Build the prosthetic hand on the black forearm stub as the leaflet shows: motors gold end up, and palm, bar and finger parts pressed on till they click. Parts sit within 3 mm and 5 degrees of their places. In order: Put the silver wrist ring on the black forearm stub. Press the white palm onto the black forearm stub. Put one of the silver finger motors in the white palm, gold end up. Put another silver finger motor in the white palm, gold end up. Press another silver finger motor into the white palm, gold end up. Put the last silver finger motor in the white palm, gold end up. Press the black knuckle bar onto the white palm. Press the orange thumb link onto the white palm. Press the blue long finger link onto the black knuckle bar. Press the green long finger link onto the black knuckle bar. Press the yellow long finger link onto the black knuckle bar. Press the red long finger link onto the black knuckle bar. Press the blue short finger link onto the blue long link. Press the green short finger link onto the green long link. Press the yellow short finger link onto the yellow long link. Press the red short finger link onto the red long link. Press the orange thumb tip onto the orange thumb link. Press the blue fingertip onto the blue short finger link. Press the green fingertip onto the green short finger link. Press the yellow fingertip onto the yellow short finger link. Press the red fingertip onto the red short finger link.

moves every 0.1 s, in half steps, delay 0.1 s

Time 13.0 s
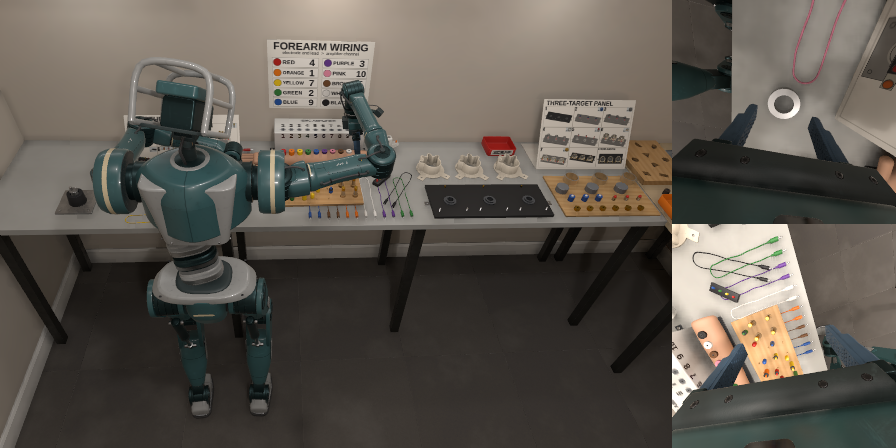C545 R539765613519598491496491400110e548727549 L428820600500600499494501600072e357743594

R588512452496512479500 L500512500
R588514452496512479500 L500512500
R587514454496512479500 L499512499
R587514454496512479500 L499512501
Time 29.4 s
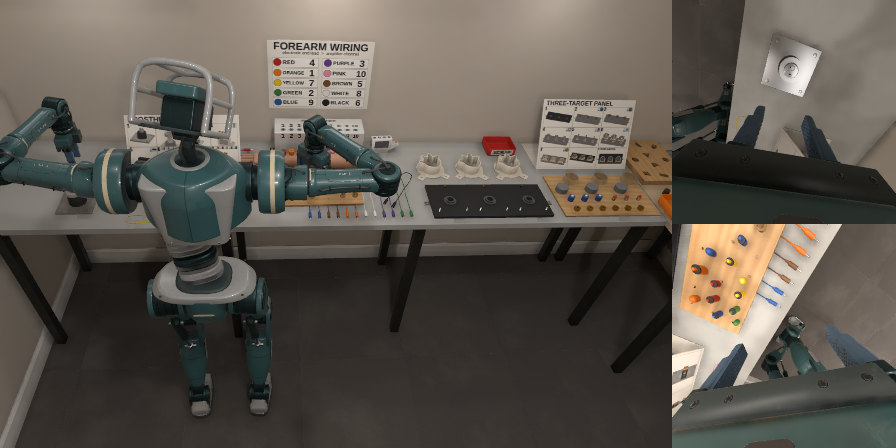C545 R499780587500600501575500434110e551731534 L292783600500600500480500598053e283730526

L582472503499470499500e504486524
L582470503500470500500
L582468503500472500500
L579466503500472497500
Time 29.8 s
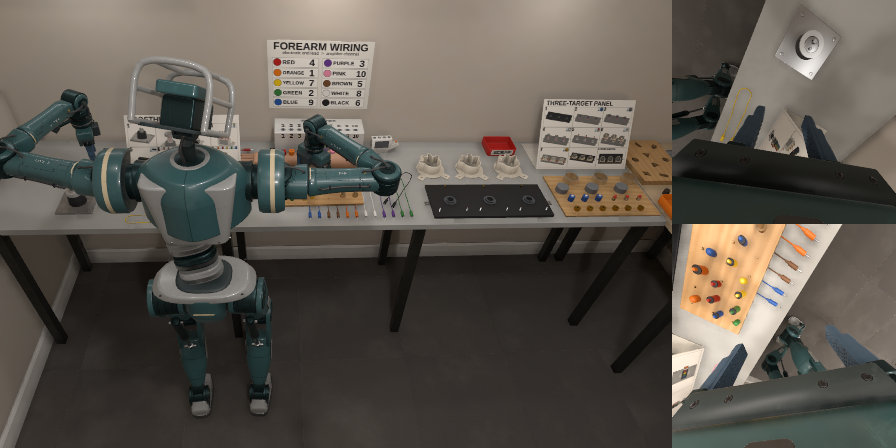C545 R499780587500600501575500434110e551731534 L309777601500600500460500591053e284727531

L574466503500472497500
L564470502500476500500e511480534
L551480500500482500500
L538486502500488500500
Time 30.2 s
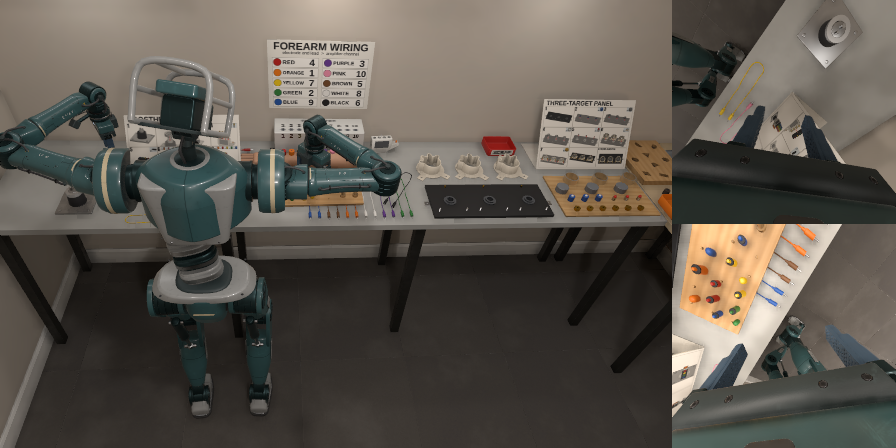C545 R499780587500600501575500434110e551731534 L325770601500600500443500582053e286724538

L518492502499492499500
L506496500
hold
hold
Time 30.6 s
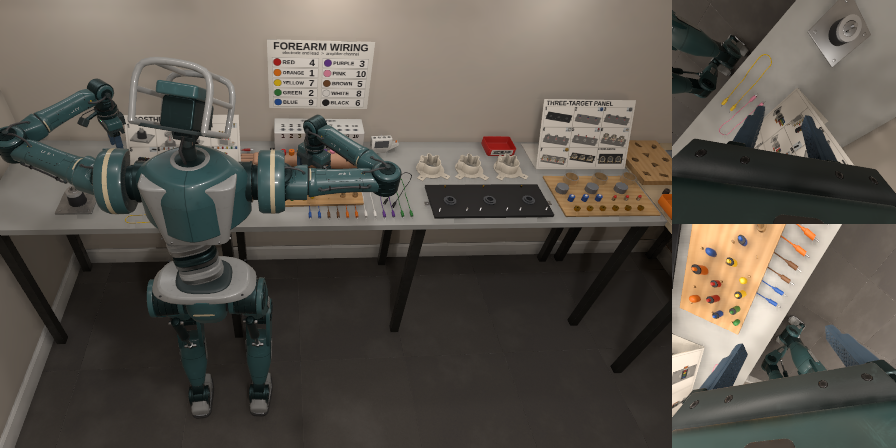C545 R499780587500600501575500434110e551731534 L330768601500600499437501578053e287723541

B500499500
B501498499
B501497498
hold
hold
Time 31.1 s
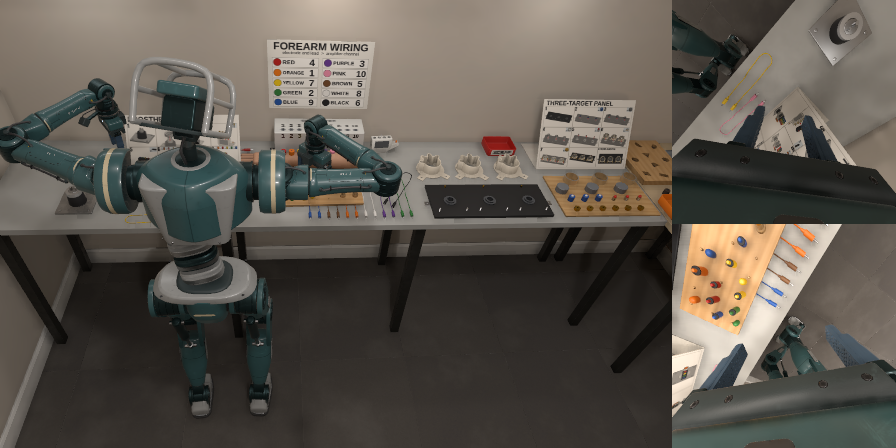C545 R500780587500600501575500434110e552731534 L331768602501600499438501578053e288723542

hold
hold
hold
hold
hold
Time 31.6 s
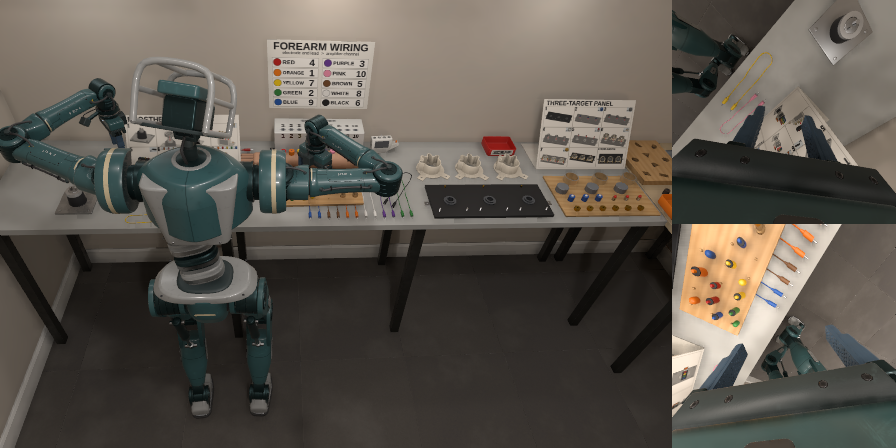C545 R500780587500600501575500434110e552731534 L331768602501600499438501578053e288723542

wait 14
B500499500
B500496500
B499492500
B498487500
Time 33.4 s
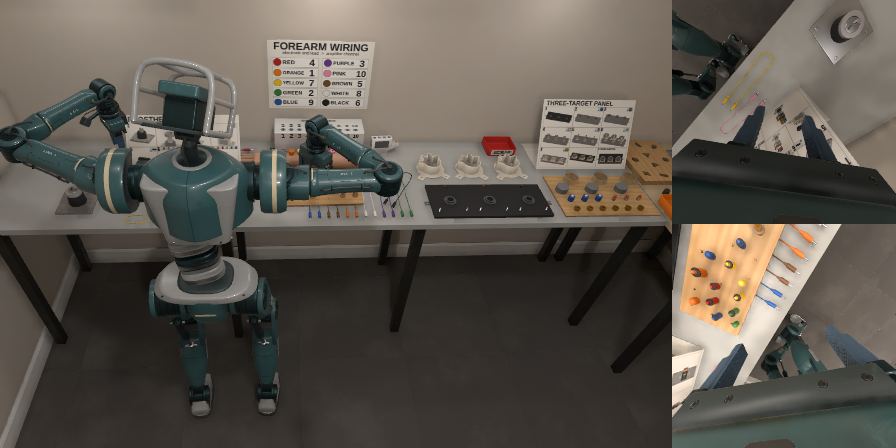C545 R501780587500600501575500434110e553731534 L332768602501600499438501578053e288723542

B498482500
B498478500
B498475500
B497472500
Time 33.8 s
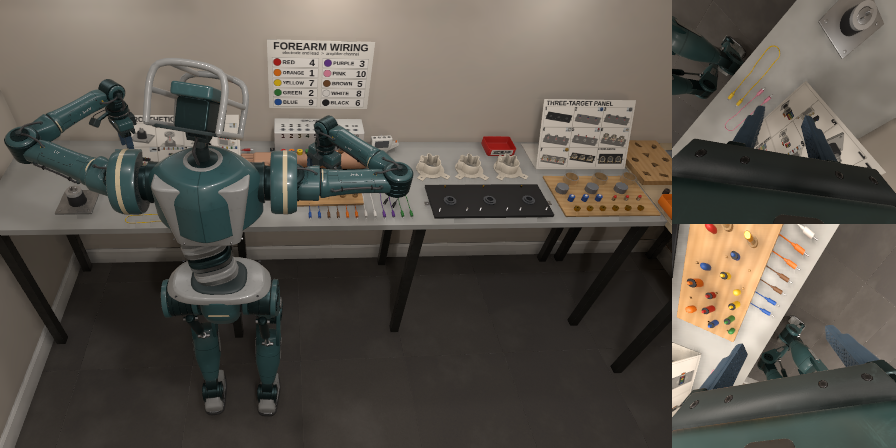C545 R509780587500600501575500434110e560731534 L340768602501600499438501578053e295723542

B496469501
B496466501
B496464500
B496463500
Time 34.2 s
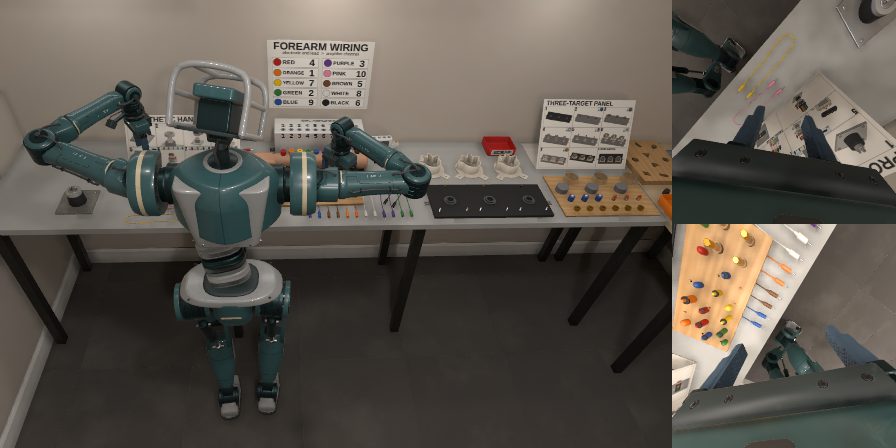C545 R522780586500600501575500434110e573731534 L354768601501600499438501578053e308723541

B496462500
B496462500
B496462500
B496463501
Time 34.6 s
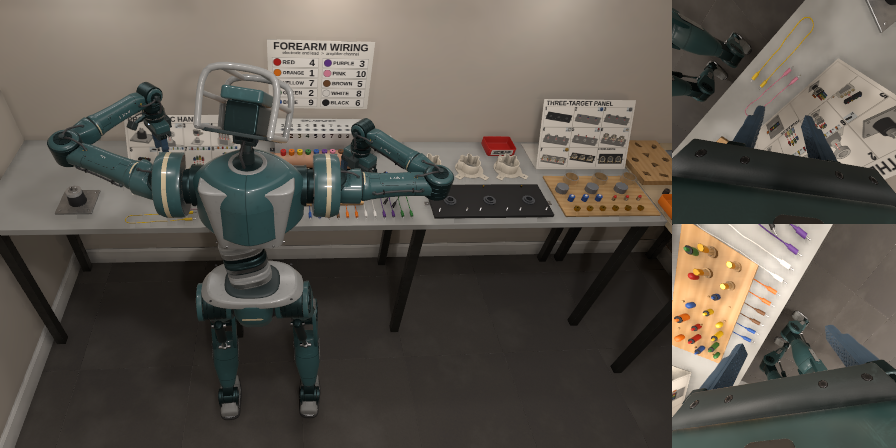C545 R539780586500600501575500434110e589731533 L370768600501600499438501578053e325723540

B497464501
B497466500
B497468500
B497470500
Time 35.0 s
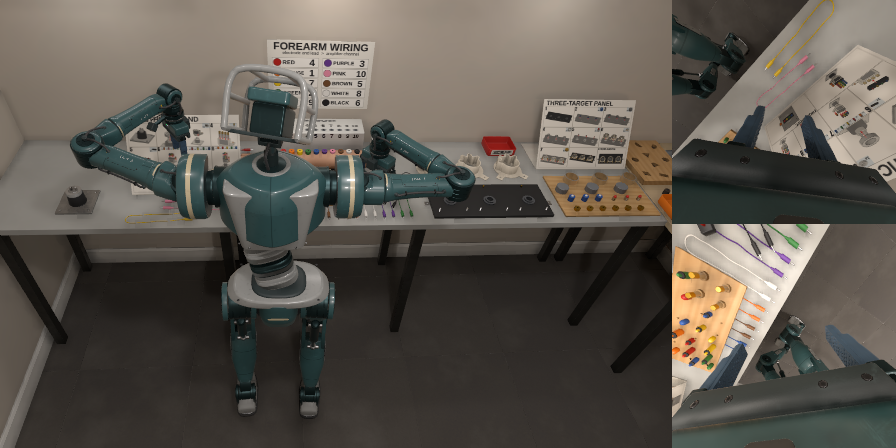C545 R554780585500600501575500434110e605731533 L385768600500600499437501578053e340723540

B497474500
B497477500
B498482500
B498486500
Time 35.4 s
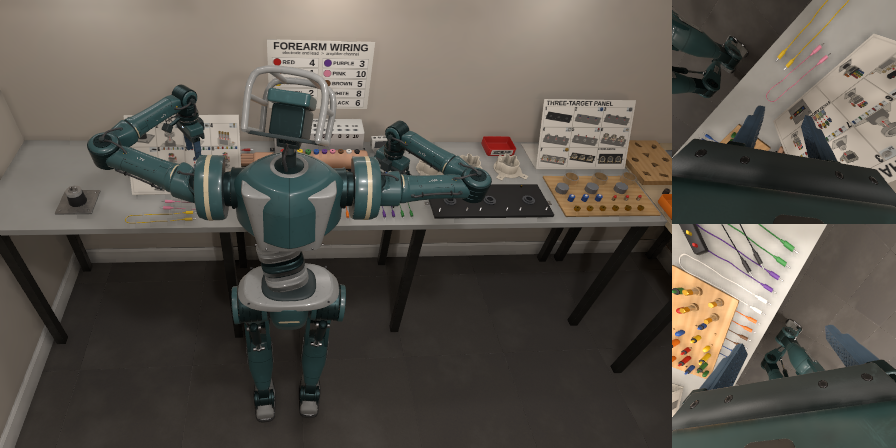C545 R565780585500600501575500434110e617731532 L396768600500600499437501578053e352723539

B499490500
B500494500
hold
B501497497
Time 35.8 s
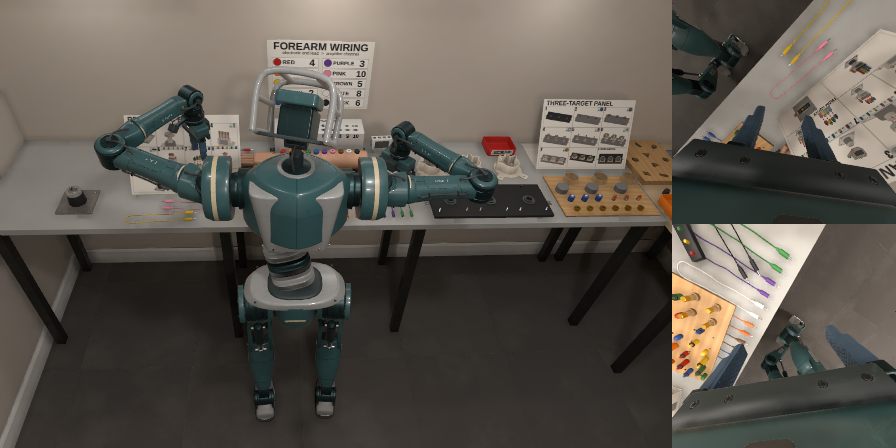C545 R569780585500600501575501434110e621731532 L400768600500600499437501578053e357723539

B503494492
B505490487
B506486483
B507483479
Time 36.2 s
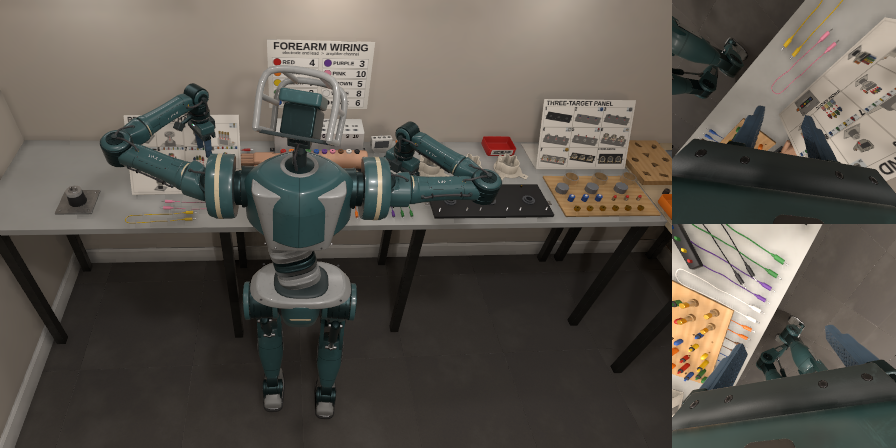C545 R574780584500600501574500432110e624731531 L405768604501600499440501580053e360723543

B509480475
B511477470
B512474467
B513472464
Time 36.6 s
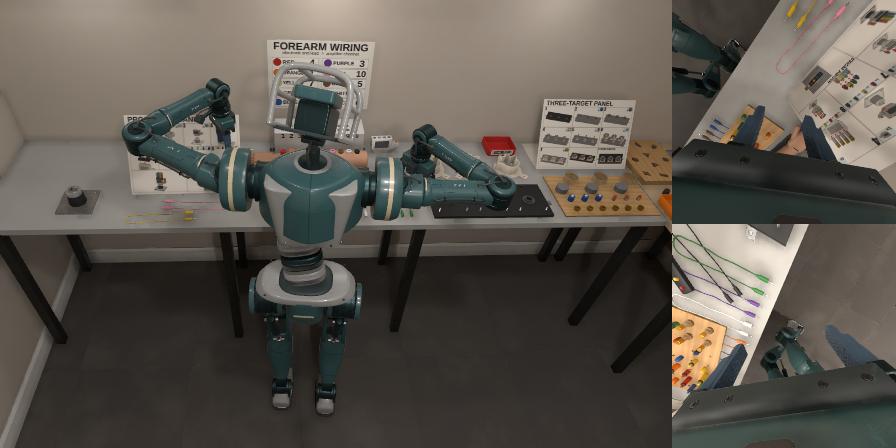C545 R588780582500600501568500427110e633731525 L422768614501600499446501584053e371723557

B513469461
B514467457
B515465455
B516463453
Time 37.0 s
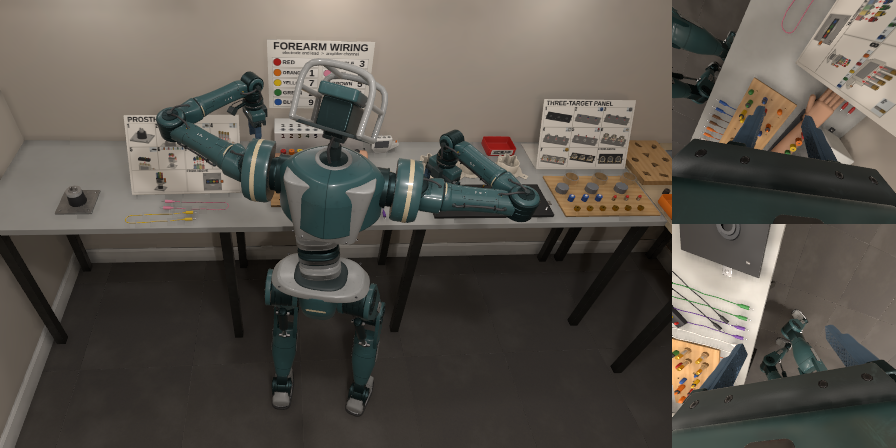C545 R610780576500600501559500419110e647731514 L448768628500600499457501590053e390723576

B517462452
B517461451
B517460449
B518459448
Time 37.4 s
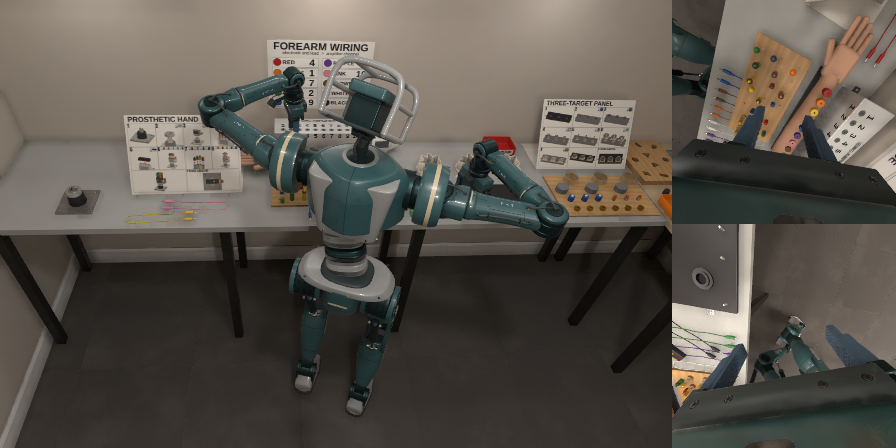C545 R635780565500600501546500411110e663731499 L483768640500600499470501595053e417723597

B518459448
B517460449
B517460449
B517461451
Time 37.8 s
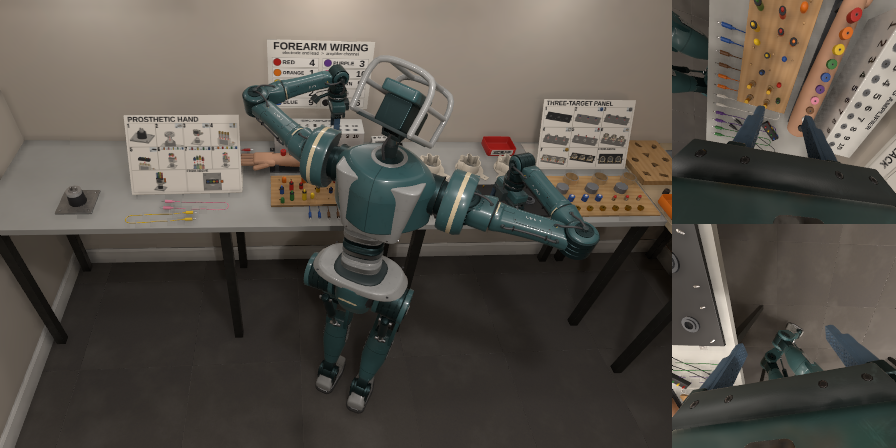C545 R659780550500600501532500405110e677731480 L521768648500600499485501599053e449723616

B517462452
B516464454
B515465455
B514467458
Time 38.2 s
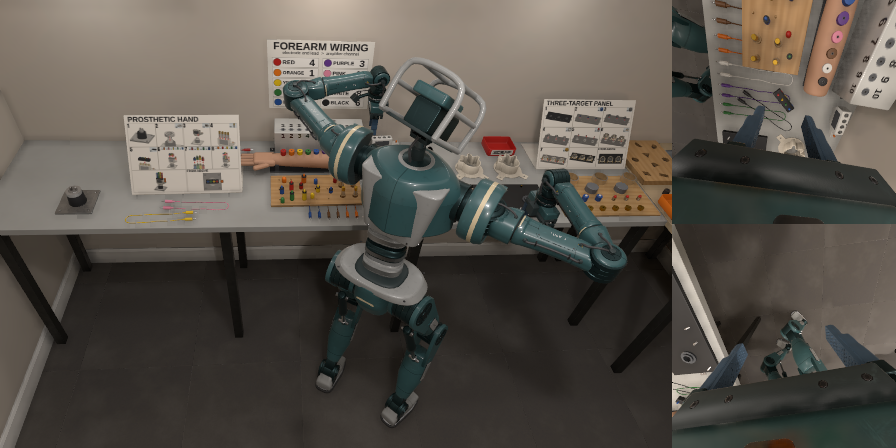C545 R679780533500600501518501402110e687731461 L556768650500600499499501600053e481723628

B513469461
B513472464
B512475468
B510478472
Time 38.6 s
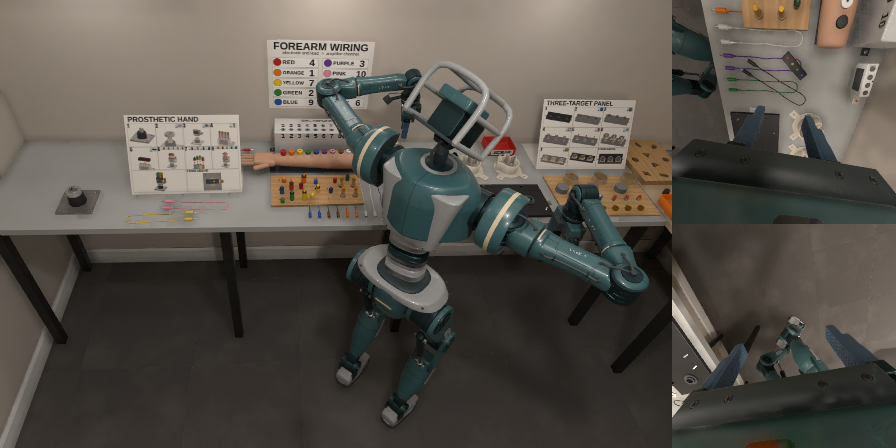C545 R694780517500600501507501400110e693731444 L585768647500600499511501599053e509723634

B509481475
B507484479
B506487484
B504491488
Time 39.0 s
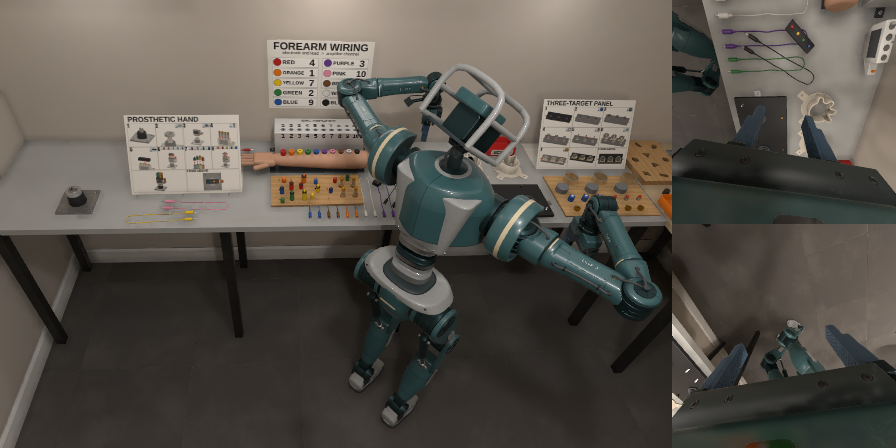C545 R702780507500600501500501400110e696731433 L602768644500600499518501598053e527723637

B503495492
hold
hold
hold
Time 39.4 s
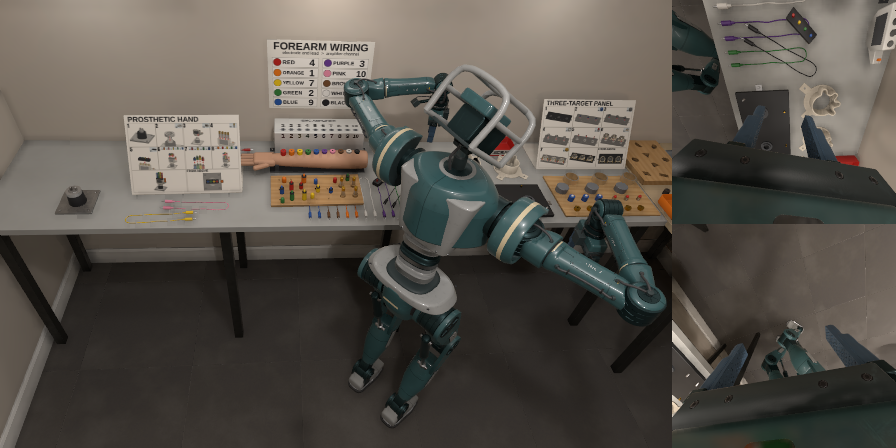C545 R704780504500600500498500400110e697731430 L606768643500600499520501598053e532723637

hold
hold
L493504513500498500500
L483508525500496500500
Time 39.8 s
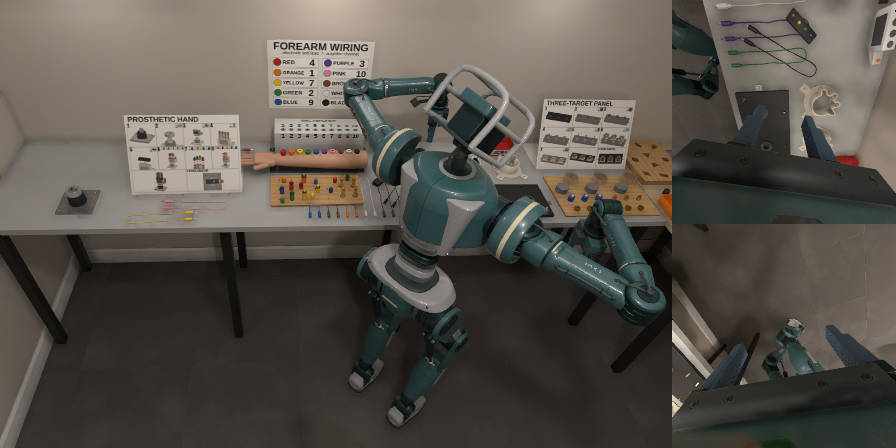C545 R703780504500600500498500400110e697731430 L606768643500600499520501598053e532723637

L474512539500492500500
L467516552500490500500
L460522562500488500500
L456524569500488500500
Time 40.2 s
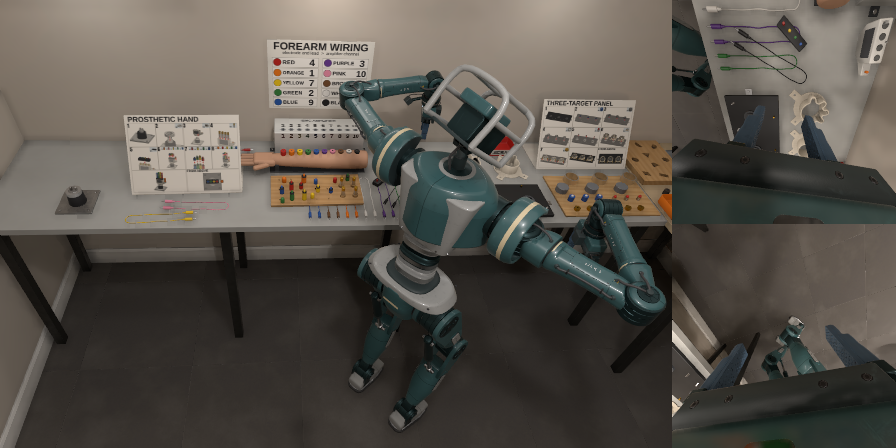C545 R703780504500600500498500400110e697731430 L600771653500600499514501599053e529725636

L456522572500488500500
L457522573501488501500
L456522575503488500500
L456522575501486499500
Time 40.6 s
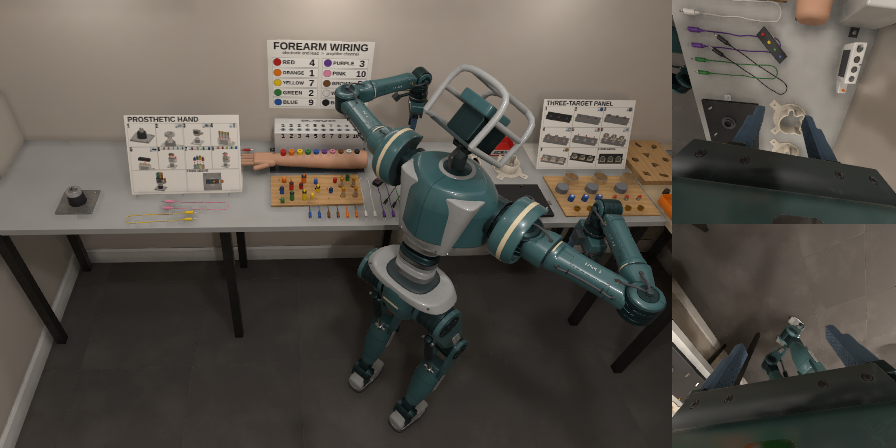C545 R703780504500600500498500400110e697731430 L591776668500600499505501600053e525727635

L456520572500486500500
L456522569501488501500
L457528568501486501500
L459536569501486501500e516498507
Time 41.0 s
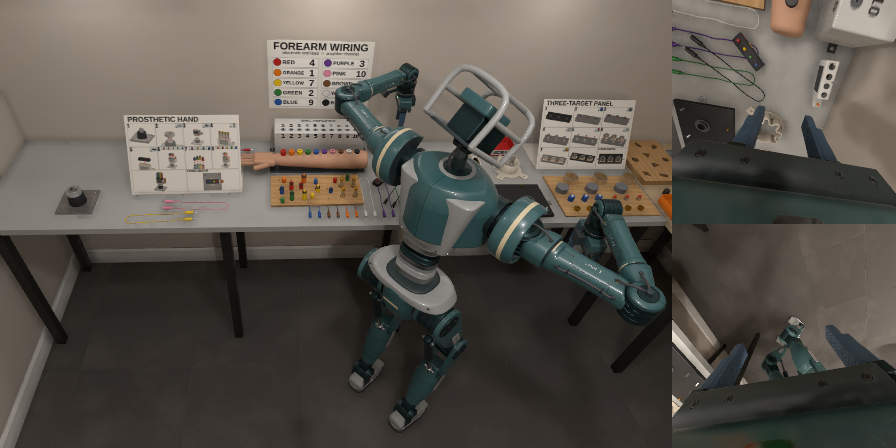C545 R703780504500600500498500400110e697731430 L581781684500600499495501600053e525728635

L463544568501490499500
L467550563501494499500
L473554552501496501500
L481550544501496501500
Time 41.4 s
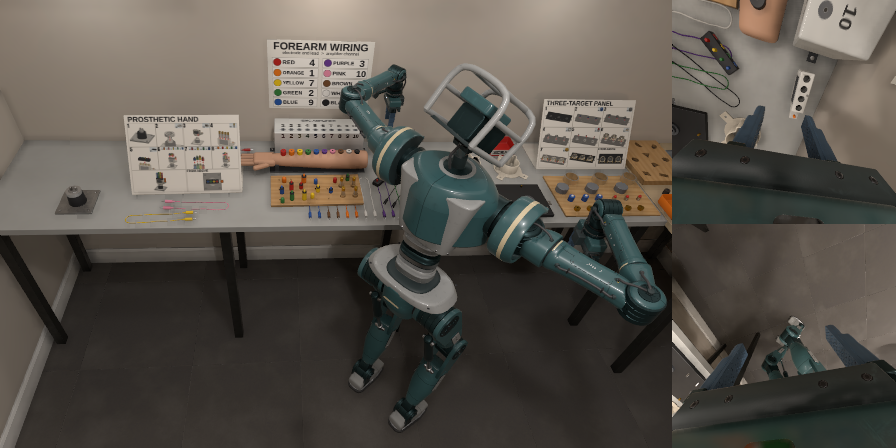C545 R703780504500600500498500400110e697731430 L573790698500600499488501599053e529729637

L488542531
L490532521501498499500
L494518511
hold
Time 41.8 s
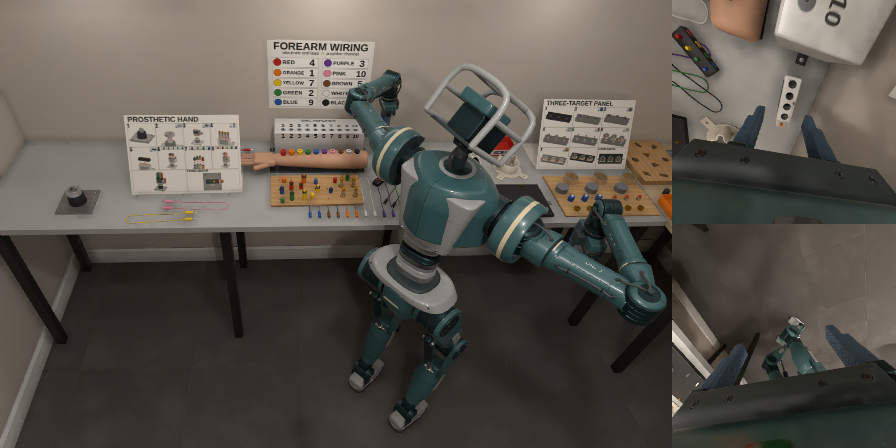C545 R703780504500600500498500400110e697731430 L571799704500600499486501599053e535732639

hold
hold
hold
L501508501500498500494
L500518503
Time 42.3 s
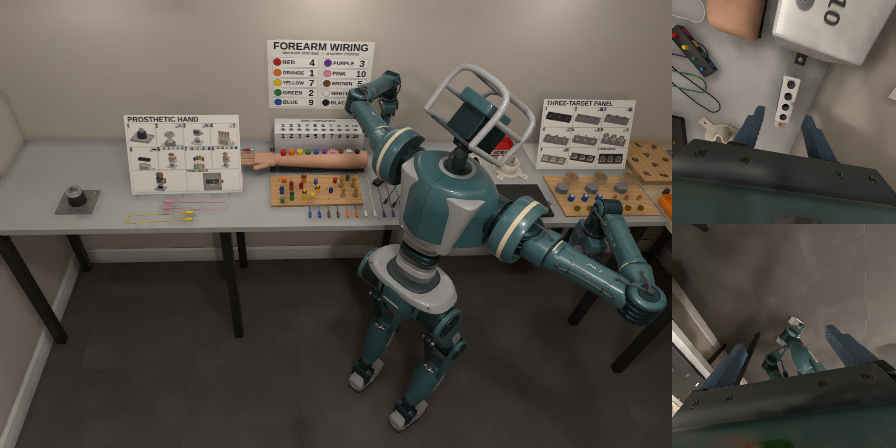C545 R703780504500600500498500400110e697731430 L571799704501600500486500599052e535732639

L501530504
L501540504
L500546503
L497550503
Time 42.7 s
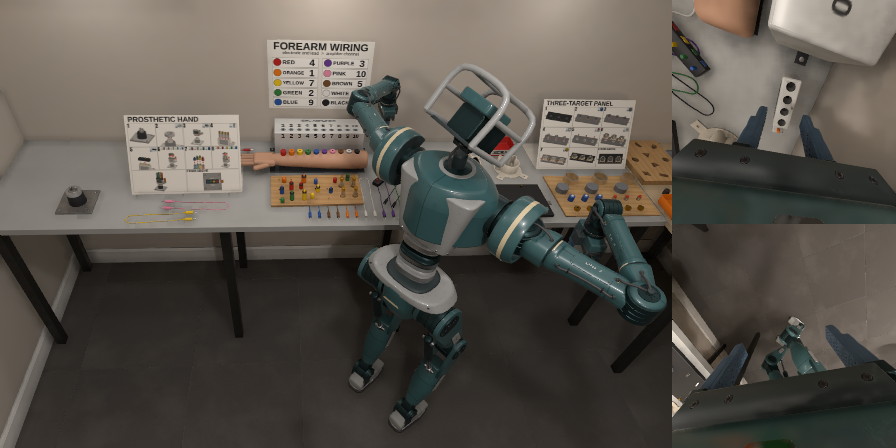C545 R703780504500600500498500400110e697731430 L571806705500600499485501599047e537734640

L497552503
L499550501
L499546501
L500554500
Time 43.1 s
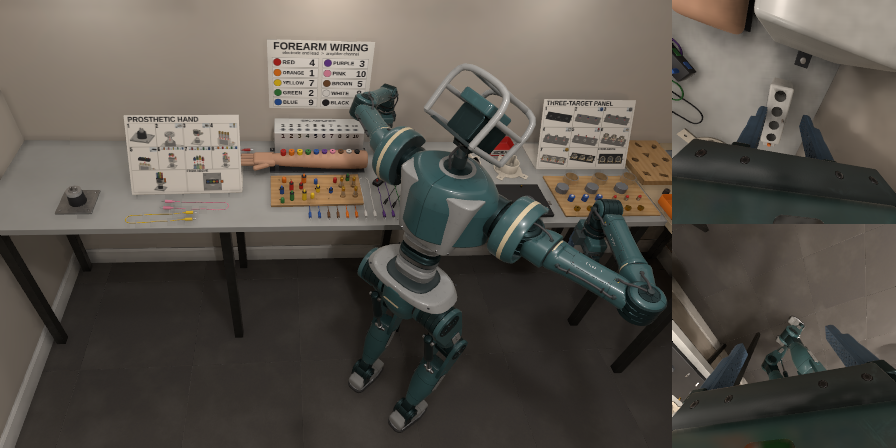C545 R703780504500600501498501400110e697731430 L570814705501600500485501599046e540738640

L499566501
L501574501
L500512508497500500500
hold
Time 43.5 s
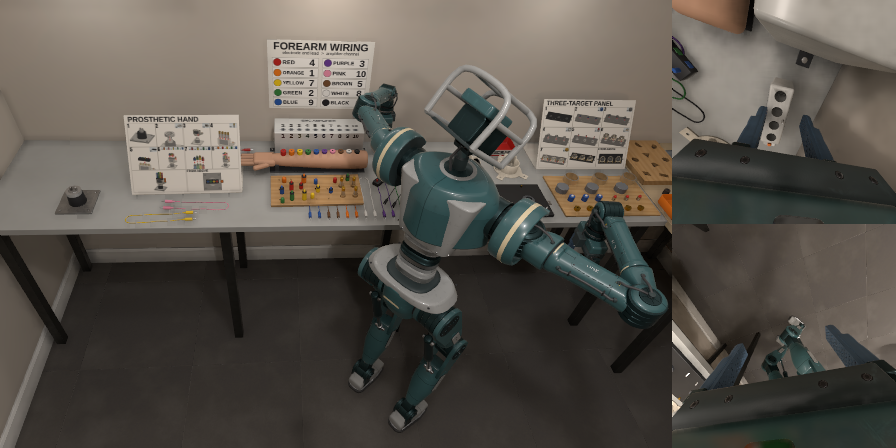C545 R703781503500600501498501400110e697730430 L571814705502600497485503599047e543739641

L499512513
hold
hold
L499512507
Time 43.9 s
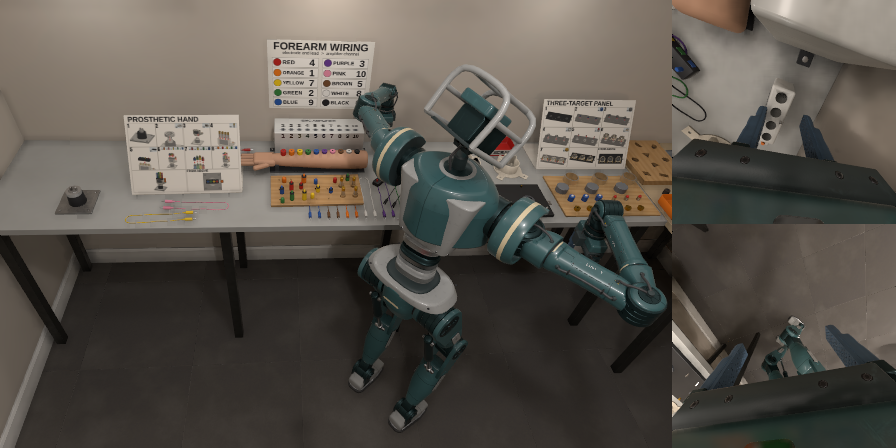C545 R703780504500600501498501400110e697731430 L571814705502600496485505599047e543740641

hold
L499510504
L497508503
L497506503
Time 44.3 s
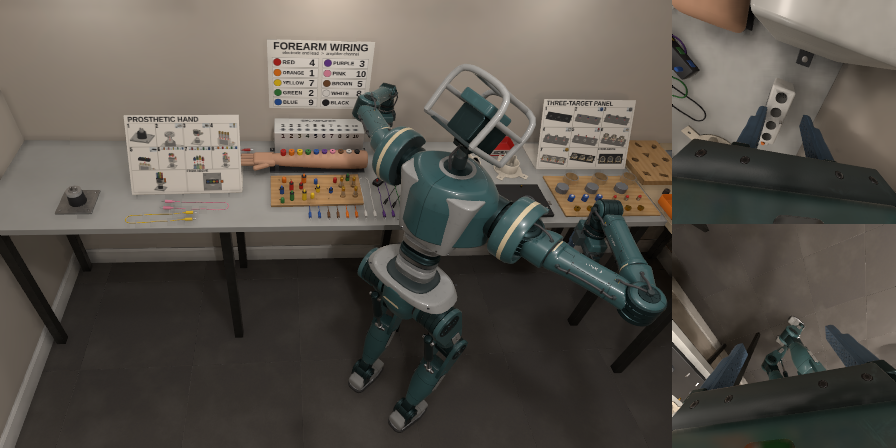C545 R703780504500600501498501400110e697731430 L571814705502600496485504599047e543739641

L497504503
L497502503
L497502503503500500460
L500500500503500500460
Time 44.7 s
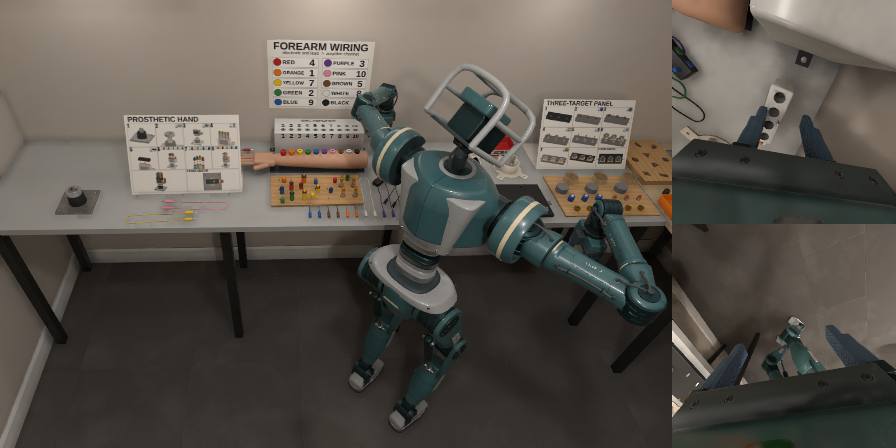C545 R703780504500600500498500400110e697731430 L571814706502600497485503599047e542739641

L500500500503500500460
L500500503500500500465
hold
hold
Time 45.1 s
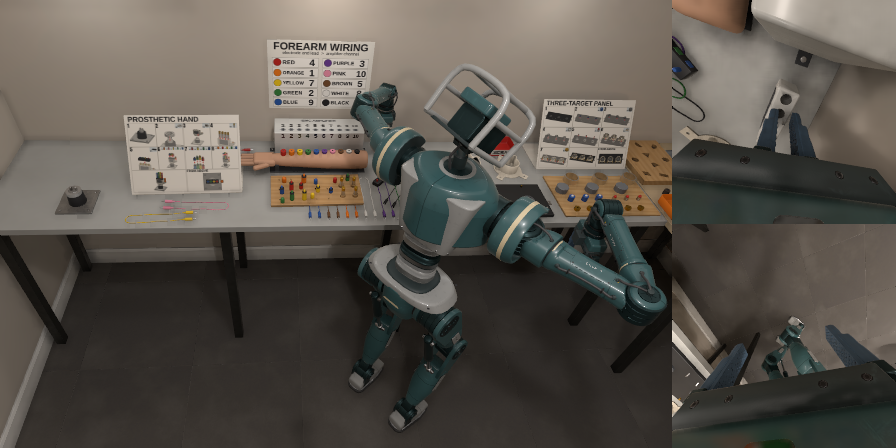C545 R703780504500600500498500400110e697731430 L570814706502600497485503599013e541739640

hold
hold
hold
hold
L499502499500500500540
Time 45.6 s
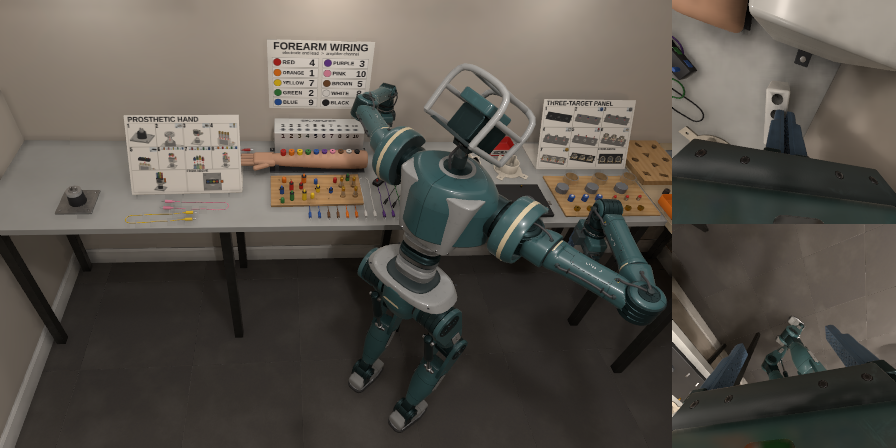C545 R703780504500600500498500400110e697731430 L571814706502600498485503599003e541739641

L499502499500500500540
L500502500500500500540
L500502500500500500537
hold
